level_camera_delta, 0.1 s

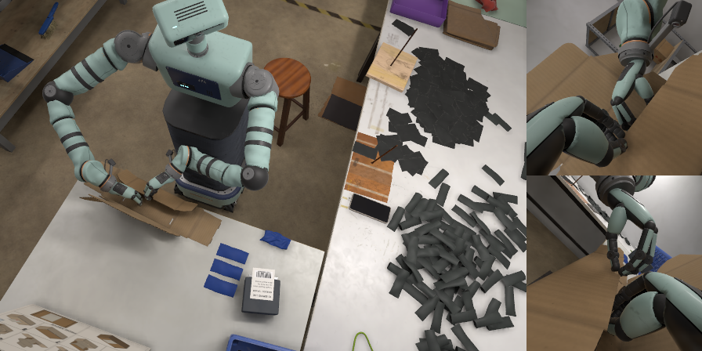R -358 1226 433, 26 96 -13, 86 -29 -41, 2, tips 14 33 104, 18 47 106, 4 48 106. L -302 1187 444, -37 85 -36, 60 52 61, 1, tips 14 -36 102, 17 -48 104, 3 -50 104. Base. Camera 1992, 9 91 41, 100 -10 0

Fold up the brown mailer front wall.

R501512502501500500516t504484504i500500500m500500500 L500507499500500500513t499509502i501494502m500498501 B500500500
